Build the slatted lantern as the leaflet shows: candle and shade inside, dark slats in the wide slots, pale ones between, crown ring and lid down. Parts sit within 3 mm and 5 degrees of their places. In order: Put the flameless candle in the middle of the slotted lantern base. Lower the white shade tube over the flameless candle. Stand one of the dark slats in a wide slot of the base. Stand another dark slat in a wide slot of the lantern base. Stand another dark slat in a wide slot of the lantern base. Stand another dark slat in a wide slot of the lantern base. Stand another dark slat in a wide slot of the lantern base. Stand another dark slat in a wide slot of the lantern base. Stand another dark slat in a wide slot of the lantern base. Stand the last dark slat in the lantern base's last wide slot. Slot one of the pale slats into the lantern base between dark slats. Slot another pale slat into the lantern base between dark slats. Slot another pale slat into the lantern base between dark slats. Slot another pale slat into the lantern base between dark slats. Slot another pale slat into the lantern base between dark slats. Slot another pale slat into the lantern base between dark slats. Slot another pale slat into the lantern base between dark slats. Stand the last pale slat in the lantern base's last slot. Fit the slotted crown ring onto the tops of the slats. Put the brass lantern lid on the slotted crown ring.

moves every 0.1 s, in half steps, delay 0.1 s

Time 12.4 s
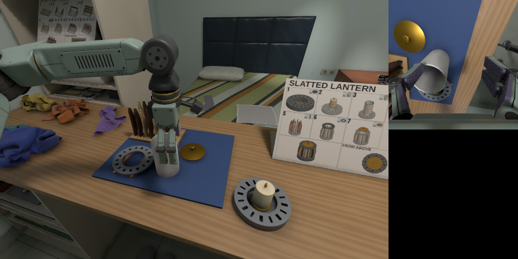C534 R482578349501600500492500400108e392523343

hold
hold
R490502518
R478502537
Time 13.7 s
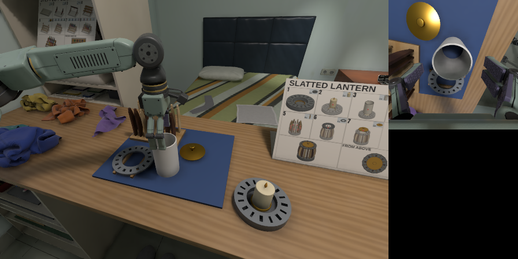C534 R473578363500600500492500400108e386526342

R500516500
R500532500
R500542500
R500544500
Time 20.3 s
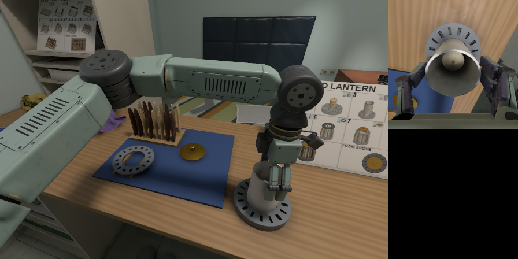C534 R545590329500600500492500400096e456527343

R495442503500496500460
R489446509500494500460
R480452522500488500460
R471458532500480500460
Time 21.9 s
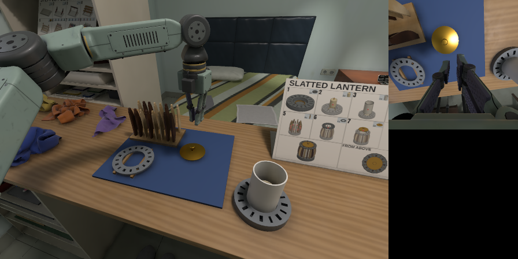C534 R494570381500600500593500463014e409522347

R418504580501484502500
R432504566
R453506546
R470508528
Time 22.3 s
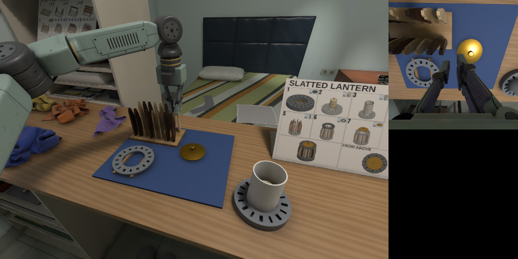C534 R477571397500600500596500473014e403523347

R487504513
hold
R500500500
hold
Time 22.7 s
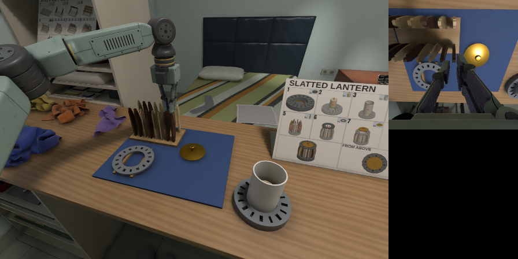C534 R475572399500600500596500473014e403524347

R500504500
R502518503
R505534504
R505536504
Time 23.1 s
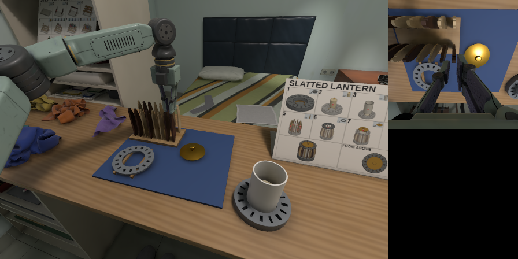C534 R475573399499600500596500473014e403524347

R501526502501500497487
R500514500
R500506500500500500500
hold
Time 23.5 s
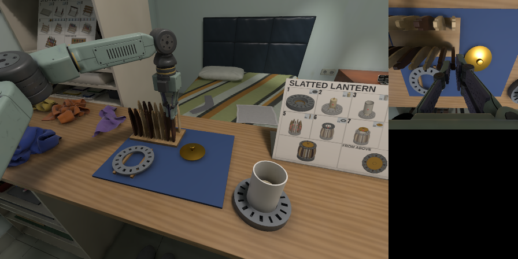C534 R475579400500600500596500473008e402527348

R500502500
hold
hold
R500480500
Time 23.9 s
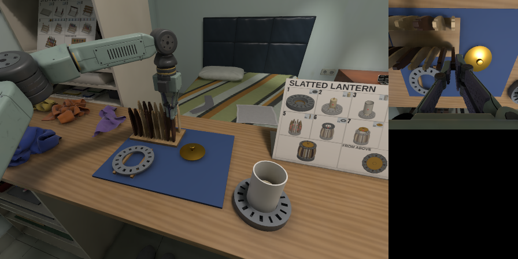C534 R475579400500600500596500473008e402527348

R501460497
R507448489500508500500
R517452478500520500500
R530456458500548500500
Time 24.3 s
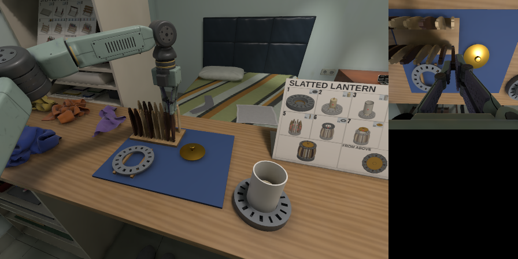C534 R476571398500600500595500469007e404523347

R545464439500578500500
R549476432500598500500
R550482429498608501500
R548488433498610501500
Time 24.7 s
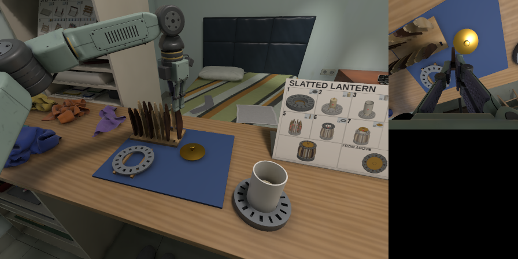C534 R484564388500600501569500428007e405522346

R548492430500612500500
R550498429500612500500
R550502429498614501500
R550506433498612501500
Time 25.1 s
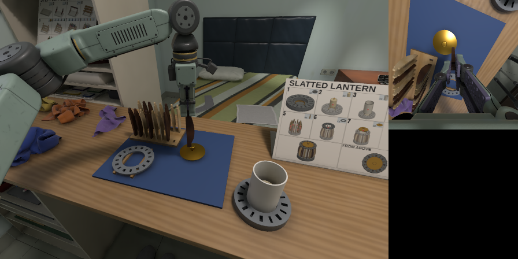C534 R494563373500600501495501400007e410524348

R550510433497610499500e535510507
R549510432499612498500e537500503
R549510432500610500500e540506503
R549510432500612500500
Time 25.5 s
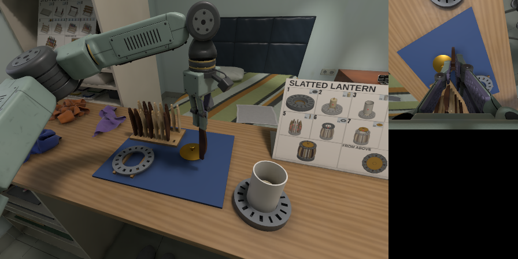C534 R505564359500600500424500435007e418526349

R550510433500612500500e548504501
R549512434500610500500e547494496
R549510432500610500500e550502497
R549512432497610499500
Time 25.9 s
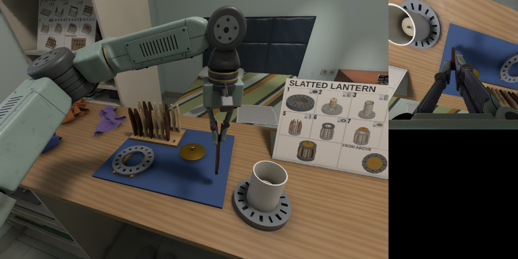C534 R515567344500600501401500511007e428526350

R550512433497610499500e558508495
R550514433500594500500e554490488
R549512432502576499500e557492486
R539512445500546500500
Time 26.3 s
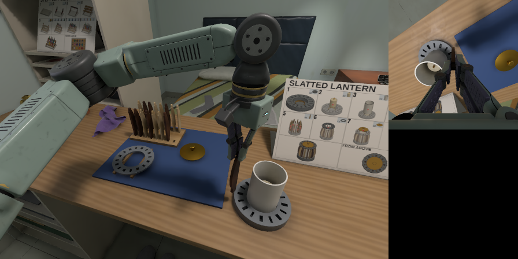C534 R526569330500600500436500577007e440527348

R525512465499522498500
R512508485
hold
hold
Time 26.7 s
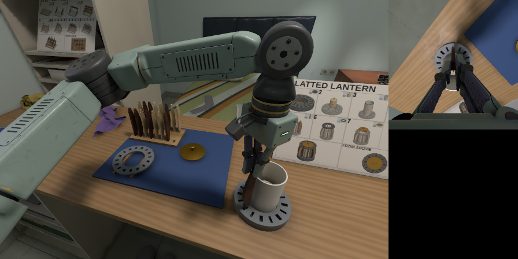C534 R532572322500600500455500589007e447528347

hold
R498504501
R497506502
R498508504
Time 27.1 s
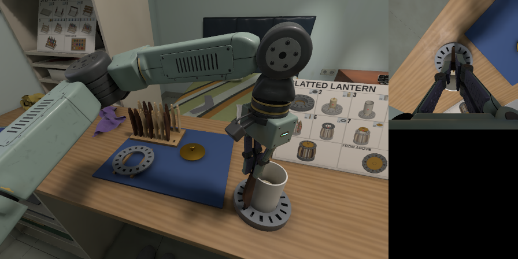C534 R532572322500600500455500589007e447528347

R499508503
R500514500
R500520500
R500526500
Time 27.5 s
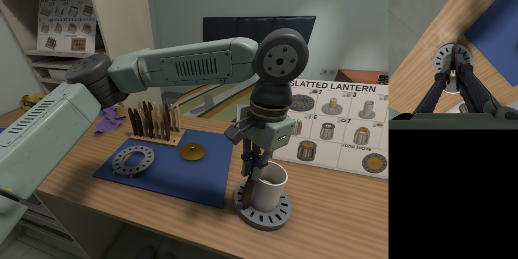C534 R532574322500600500455500589008e446529347

R500530500
R500518500
R500506500
hold
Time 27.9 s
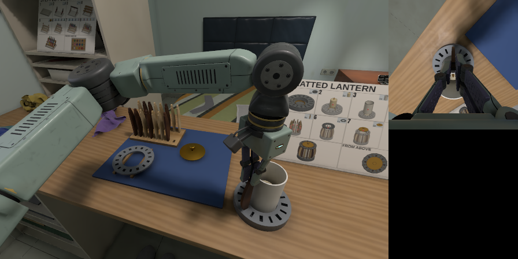C534 R532579322501600500455500589007e446532348

hold
R500502500501500502515
R500502500501500502505
R500502500500500500500
hold
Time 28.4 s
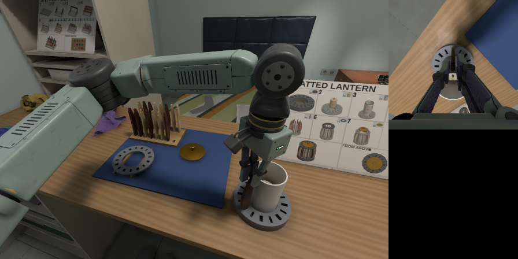C534 R532579322500600500455500589013e446532348

hold
hold
R500496500
R500480500
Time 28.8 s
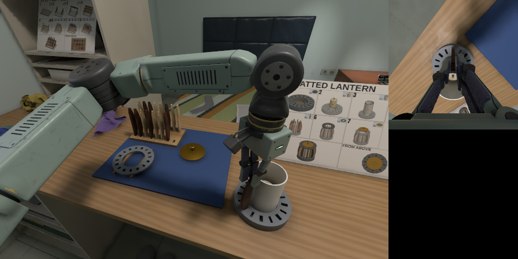C534 R532579322500600500455500589013e446532348

R498462501
R490454511500492500500
R479456527500478500500
R461466548500450500500
